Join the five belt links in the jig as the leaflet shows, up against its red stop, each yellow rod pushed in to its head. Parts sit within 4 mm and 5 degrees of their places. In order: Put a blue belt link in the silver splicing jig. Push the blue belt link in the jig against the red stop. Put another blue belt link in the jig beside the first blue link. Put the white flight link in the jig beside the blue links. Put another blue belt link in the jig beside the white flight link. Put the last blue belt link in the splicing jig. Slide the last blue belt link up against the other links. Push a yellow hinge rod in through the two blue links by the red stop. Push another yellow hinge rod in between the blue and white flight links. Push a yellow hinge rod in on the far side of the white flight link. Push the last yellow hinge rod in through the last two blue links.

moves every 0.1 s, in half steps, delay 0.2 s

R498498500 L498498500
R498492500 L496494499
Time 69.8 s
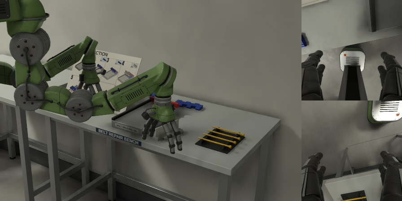C521 R510667589500600500432500574126t518426647i518574647m482574647r482426647e438632588 L432667691500600500568500426126t518574647i518426647m482426647r482574647e363632669

R496480501e500484500 L496482499e500484500
R496464501e500468500 L496466499e502468500
R496450499e502454500 L498452502e502454500
R496448499e502452500 L496448501e502450500
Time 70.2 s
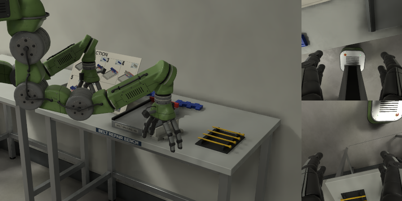C521 R510665590500600500432500574126t518426647i518574647m482574647r482426647e438631588 L432665691500600500568500426126t518574647i518426647m482426647r482574647e363631669

R496450499e502452500 L496450499e502452500
R498452502e502454500 L498454500e502454500
R498452502e502454500 L498452500e502454500
R498454500e502456500 L498454502e502456500
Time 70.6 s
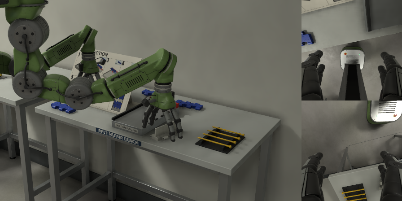C521 R510654589500600500432500574126t518426647i518574647m482574647r482426647e438621588 L432654691500600500568500426126t518574647i518426647m482426647r482574647e363621669

R496460499e500460500 L496460501e500462500
R496472499e498472502 L496474499e500472500
Re500486502 L496488499e500486500
hold
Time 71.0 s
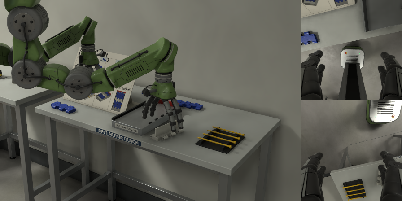C521 R510646589500600500432500574126t518426647i518574647m482574647r482426647e438611588 L432646691500600500568500426126t518574647i518426647m482426647r482574647e363611669

hold
hold
hold
L504484509500490500500
L515466517500482500500
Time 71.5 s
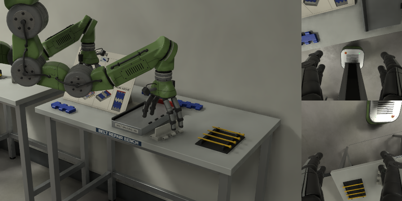C521 R510645589500600500432500574126t518426647i518574647m482574647r482426647e438610588 L432645691500600500568500426126t518574647i518426647m482426647r482574647e363610669

L523452525500474498500
L526446530500468498500e531444519
L528444532500466500500e531436519
L528444532500466500500e533438519
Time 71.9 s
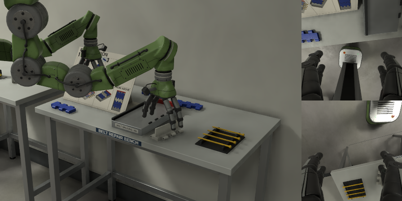C521 R510645589500600500432500574126t518426647i518574647m482574647r482426647e438610588 L434641694500600500574500432126t518574647i518426647m482426647r482574647e367605671

L526444532500466498500e533444519
L526440532500466498500e532444521
L523444527500470498500e531446519
L519450525500472498500
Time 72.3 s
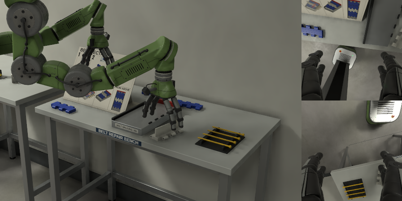C521 R510645589500600500432500574126t518426647i518574647m482574647r482426647e438609588 L441629700499600500588500453126t518574647i518426647m482426647r482574647e374591675

L516458520500476498500
L511468515500482500500e518468510
L504480509502490500500e509476506
hold
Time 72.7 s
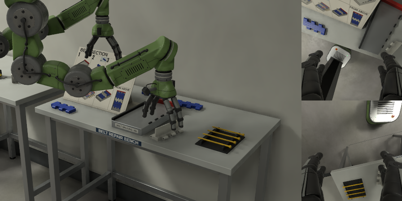C521 R510645589500600500432500574126t518426647i518574647m482574647r482426647e438609588 L447617707500600500597500475126t518574647i518426647m482426647r482574647e379581679

hold
hold
hold
hold
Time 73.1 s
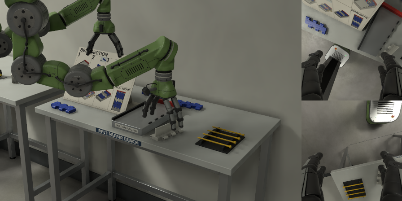C521 R510645589500600500432500574126t518426647i518574647m482574647r482426647e438609588 L448615708500600500598500480126t518574647i518426647m482426647r482574647e380578680

L494498501
hold
hold
hold
B502500500
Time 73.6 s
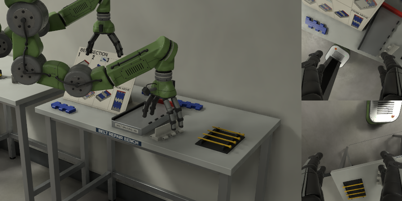C521 R510645589500600500432500574126t518426647i518574647m482574647r482426647e438609588 L448615708500600500598500480126t518574647i518426647m482426647r482574647e380578680

B506500501
R498498502 B513499501
B520499502
B527499502
B533499503
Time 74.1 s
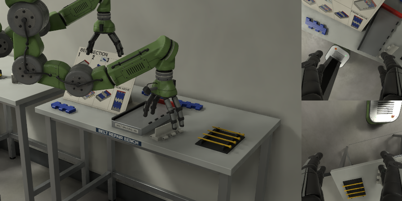C521 R512645591500600500432500574126t518426647i518574647m482574647r482426647e440609590 L449615709500600501598500480126t518574647i518426647m482426647r482574647e382578681

B538498503
B543498504
B547498504
B550498505
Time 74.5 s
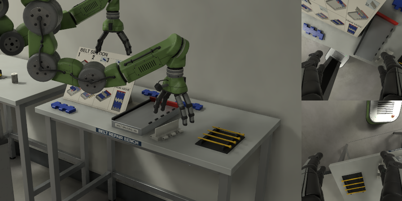C521 R523645601500600500432500573126t518426647i518574647m482574647r482426647e450609599 L459615719500600500598500480126t518574647i518426647m482426647r482574647e392578690

B553497505
B555497505
B555497504
B555498505
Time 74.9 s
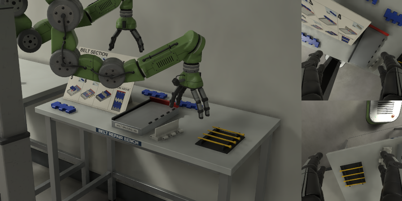C521 R539645617500600500431500572126t518426647i518574647m482574647r482426647e467609614 L473615734500600500598500482126t518574647i518426647m482426647r482574647e407578704

B554498505
B552498505
B548498504
B545498504
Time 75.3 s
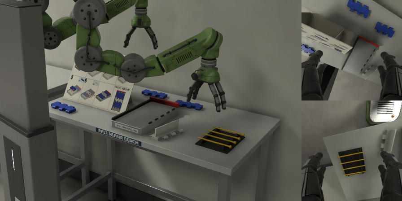C521 R555645633500600500430500571126t518426647i518574647m482574647r482426647e484609630 L488615749500600500599500483126t518574647i518426647m482426647r482574647e423578720

B540498503
B535498503
B529498503
B524499502
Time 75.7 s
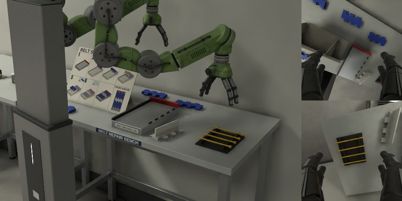C521 R571645650500600500429500570126t518426647i518574647m482574647r482426647e499609644 L503615765500600500599500484126t518574647i518426647m482426647r482574647e436578733

B517499501
B510500501
hold
hold
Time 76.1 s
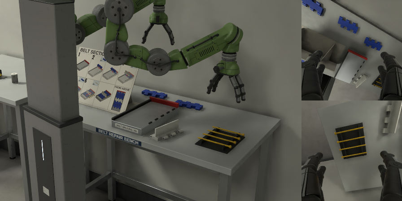C521 R579645658500600500429500570126t518426647i518574647m482574647r482426647e506609652 L510615772500600500599500485126t518574647i518426647m482426647r482574647e444578740

hold
hold
hold
hold
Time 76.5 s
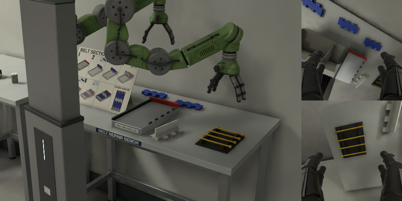C521 R579645658500600500428500570126t518426647i518574647m482574647r482426647e507609653 L510615773500600500599500485126t518574647i518426647m482426647r482574647e444578741

hold
hold
hold
hold
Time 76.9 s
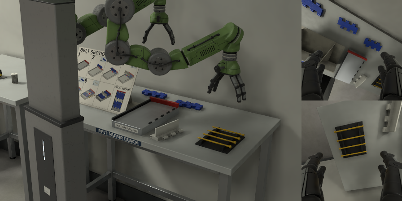C521 R580645659500600500428500570126t518426647i518574647m482574647r482426647e507609653 L510615773500600500599500485126t518574647i518426647m482426647r482574647e444578741

R489502522500490500500t500502500i500499500m500499500r500501500
R484512548500478500500t500507500i500493500m500493500r500507500e488498516
R479524569500468500500t500512500i500488500m500488500r500512500e481496523
R477530579500464498500t500511500i500489500m500489500r500511500e481500525
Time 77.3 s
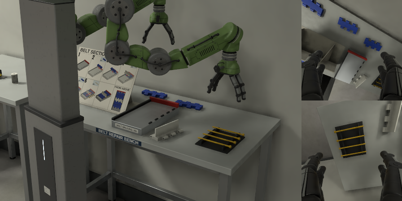C521 R579645660500600500427500568126t518427647i518573647m482573647r482426647e507609653 L510615773500600500599500485126t518574647i518426647m482426647r482574647e444578741

R474532584500462498500t500509499i500490499m500490499r500510499
R474532582500462500500t500506500i500489500m500489500r500511500
R474530582502460500500t500505500i500489500m500489500r500511500
R476528583502460498500t500505500i500489500m500489500r500511500
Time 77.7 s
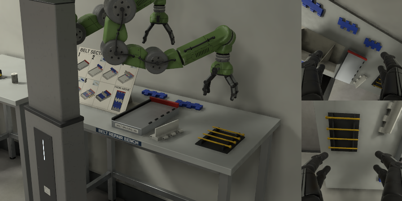C521 R575652676500600499412500547104t518440647i518560647m482560647r482440647e502610658 L510615773500600500599500485126t518574647i518426647m482426647r482574647e444578741

R476528583502462498500t500506500i500496500m500496500r500504500
R476528585502462500500t500508500i500496500m500496500r500504500
R476528585502462500500t500503500i500499500m500499500r500501500
R474528584500462498500t500505500i500484499m500484499r500516499
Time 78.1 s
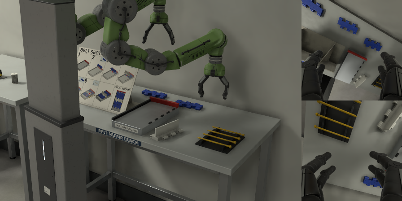C521 R570658694500600500402500520085t518447647i518548647m482548647r482452647e501613664 L510615773500600500599500485126t518574647i518426647m482426647r482574647e444578741

R474526584500462498500t500499500i500498500m500498500r500502500
R474526584502462498500t500501500i500499500m500499500r500501500
R476528583502462498500t500502500i500506500m500506500r500494500
R476528583502460500500t500503500
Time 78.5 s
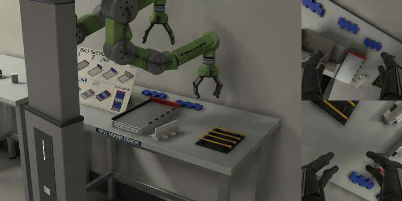C521 R567664710500600499400500496073t518452647i518541647m482541647r482459647e502614671 L510615773500600500599500485126t518574647i518426647m482426647r482574647e444578741

R476528583502460500500
R476528583502462498500
R476528583502462498500
R477528579502464498500
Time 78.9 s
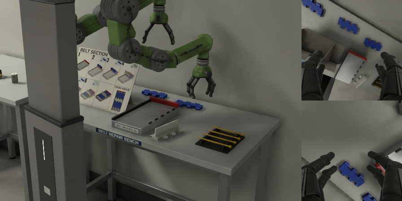C521 R561671730499600499407499464075t518454647i518545647m482545647r482455647e503614680 L510615773500600500599500485126t518574647i518426647m482426647r482574647e444578741

R479526571502466498500
R480522563502470498500
R483518550502476500500
R488516536502482500500
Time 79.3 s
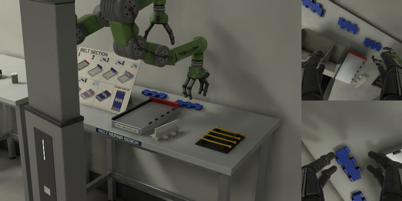C521 R557678747500600499420499440075t518454647i518545646m482545646r482455646e505611690 L510615773500600500599500485126t518574647i518426647m482426647r482574647e444578741

R494508519502490498500
hold
hold
hold
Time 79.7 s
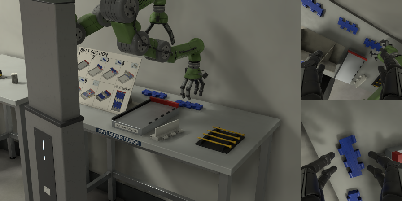C521 R555681755499600500428499430075t518454647i518545646m482545646r482455646e506609696 L510615773500600500599500485126t518574647i518426647m482426647r482574647e444578741

hold
hold
R498502498
hold
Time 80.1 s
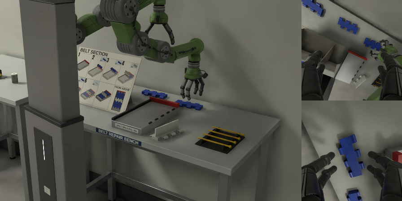C521 R555681756500600500429500430075t518454647i518545646m482545646r482455646e506609696 L510615773500600500599500485126t518574647i518426647m482426647r482574647e444578741

R496500497
hold
hold
Rt500490500i500499500m500493500r500507500
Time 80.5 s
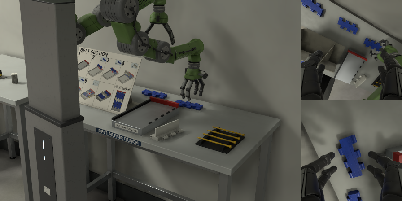C521 R555682755500600500429500430075t518454647i518545646m482545646r482455646e506609696 L510615773500600500599500485126t518574647i518426647m482426647r482574647e444578741

Rt500487500
hold
Rm500497500r500503500
hold
hold
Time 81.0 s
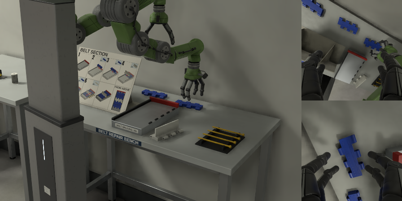C521 R555682755500600500429500430086t518443647i518545646m482539646r482461646e506609695 L510615773500600500599500485126t518574647i518426647m482426647r482574647e444578741

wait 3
R496518499500498500500
R496536499
R496542499
R498538500500500500500
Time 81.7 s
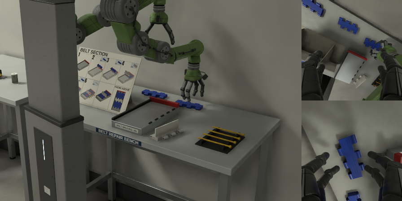C521 R554685755500600500429500429087t518441647i518544646m482538647r482462647e506609696 L510615773500600500599500485126t518574647i518426647m482426647r482574647e444578741

R496536499
R496530499
R496516499
hold
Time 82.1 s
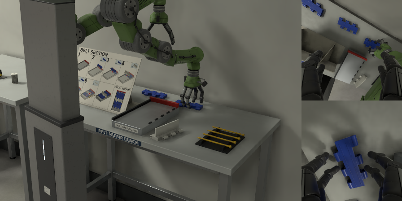C521 R554693756499600500429499429087t518441647i518544646m482538647r482462647e507610697 L510615773500600500599500485126t518574647i518426647m482426647r482574647e444578741

R498498498
hold
Rm500491500r500509500
Rm500490502r500510502
Rm500490502r500510502
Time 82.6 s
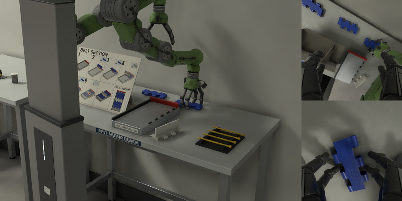C521 R554695756500600500429500429087t518441647i518544646m482538647r482462647e508610698 L510615773500600500599500485126t518574647i518426647m482426647r482574647e444578741

Rm500490501r500510501
Rm500488500r500512500
Rm500487499r500513499
Rm500487498r500513498
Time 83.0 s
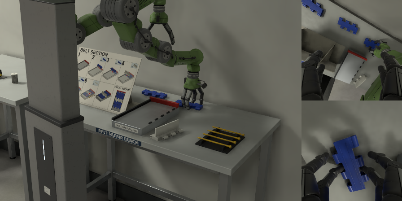C521 R554695756500600500429500429087t518441647i518544646m482526648r482474648e508610698 L510615773500600500599500485126t518574647i518426647m482426647r482574647e444578741

Rm500485497r500514497
Rm500486497
Rr500514497
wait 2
R496476497
R493454494
R479440483500502500500
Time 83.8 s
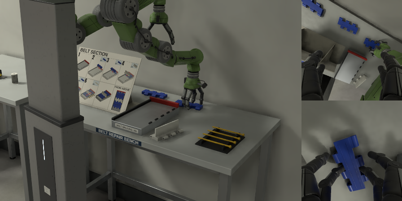C521 R554694756500600500429500429087t518441647i518544646m482523650r482477650e508610698 L510615773500600500599500485126t518574647i518426647m482426647r482574647e444578741

R460434469498504500500
R440432457498506500500
R427434448500506500500
R419448440500506502500
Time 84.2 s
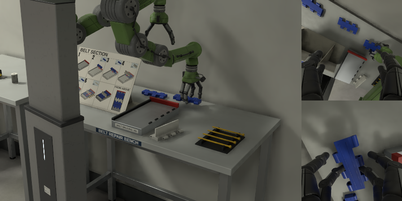C521 R551684753500600500428500430087t518441647i518544647m482523650r482477650e502613692 L510615773500600500599500485126t518574647i518426647m482426647r482574647e444578741

R413462437498506502500
R410484434498506502500
R410504434497506504500
R415524437497506504500
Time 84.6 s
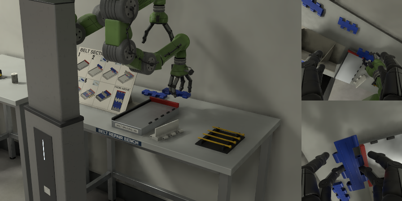C521 R534672741501600501425501434087t518441647i518544647m482523650r482477650e489619678 L510615773500600500599500485126t518574647i518426647m482426647r482574647e444578741

R424536443498506502500
R445540460
R468538477
R486524491
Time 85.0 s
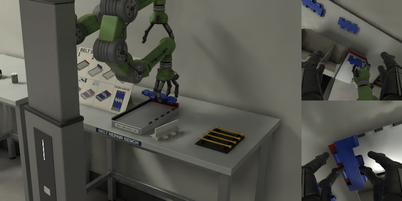C521 R517676728500600501422501437087t518441647i518544647m482523650r482477650e476624662 L510615773500600500599500485126t518574647i518426647m482426647r482574647e444578741

hold
hold
R498498498
hold
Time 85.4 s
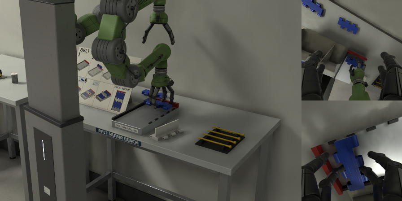C521 R513682725500600500422500437087t518441647i518544647m482523650r482477650e474626659 L510615773500600500599500485126t518574647i518426647m482426647r482574647e445578741

R494502501500498502500
R491508502500496502500
R491508502
R493504503
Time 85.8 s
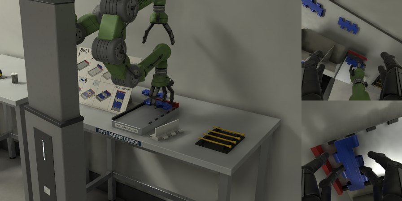C521 R512682725499600500422499437087t518441647i518544647m482523650r482477650e474626659 L510615773500600500599500485126t518574647i518426647m482426647r482574647e444578741

R495502503
R496502501
R496508499
R498512500
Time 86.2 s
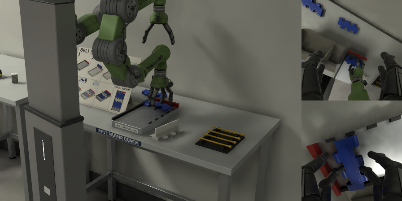C521 R511684726499600499423499436087t518441647i518544647m482523650r482477650e474626659 L510615773500600500599500485126t518574647i518426647m482426647r482574647e444578741

R498508500
hold
hold
hold
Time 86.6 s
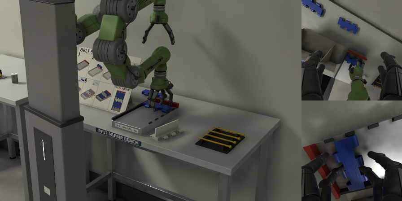C521 R511686726499600500423499436087t518441647i518544647m482523650r482477650e474627659 L510615773500600500599500485126t518574647i518426647m482426647r482574647e444578741

Rm500510500r500490500
Rm500514500r500486500
Rm500515500r500485500
R498500500m500513499r500487499
Rm500506498r500495498
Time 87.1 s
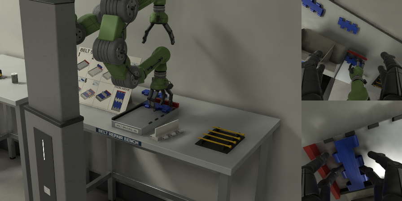C521 R511686726499600500423499436087t518441647i518544647m482528650r482471650e474627659 L510615773500600500599500485126t518574647i518426647m482426647r482574647e444578741

Rm500501498r500499498
Rm500499498r500502498
Rm500499499
hold
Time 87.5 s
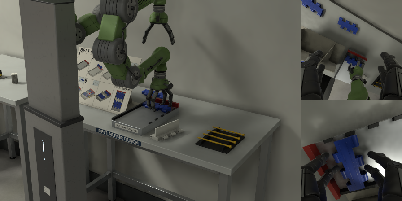C521 R511686726499600500423499436087t518441647i518544647m482538647r482463647e474627659 L510615773500600500599500485126t518574647i518426647m482426647r482574647e444578741

Rm500500499
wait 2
R498496500504500493500
R498494500511500486500
R496492497517500479500
R495490497521502476500
R496490499522502474500
